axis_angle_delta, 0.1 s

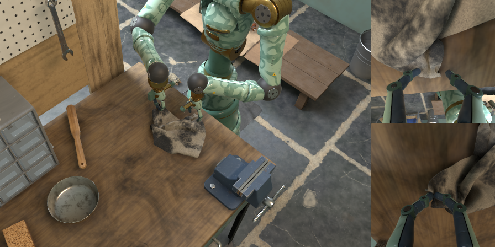R 356 9 879, 0 0 -100, 7 100 0, 0, tips 0 -4 97, 0 6 97. L 268 102 837, 0 0 -100, -18 -98 0, 35, tips 0 23 96, 0 -23 97. Camera 919 584 1904, -46 -36 -81, -68 73 6

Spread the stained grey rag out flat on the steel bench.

right position: 0.0 0.0 0.0; gripper: 0.0; thumb: 0.0 1.6 -0.9; index: 0.0 -2.3 -1.3
left position: 0.0 0.0 -0.7; rotation: -0.43 -0.86 -0.29 0.1; gripper: 3.3; thumb: 0.0 0.0 0.0; index: 0.0 0.1 0.0
